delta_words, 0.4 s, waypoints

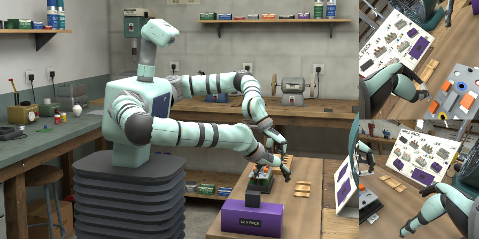R 282 444 1405, 7 86 50, 99 0 -14, 81, tips 13 -10 103, 18 89 104, 3 90 105. L 343 446 1610, 0 100 0, -86 0 52, 8, tips 12 -24 104, 13 -53 105, 6 -38 53. Base. Camera 542, 0 18 98, 100 0 0

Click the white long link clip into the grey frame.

R right 0t500500500 L left 53 up 7 near 42 ccw 13 close 8t501483495i502515495m500500500 B500500500
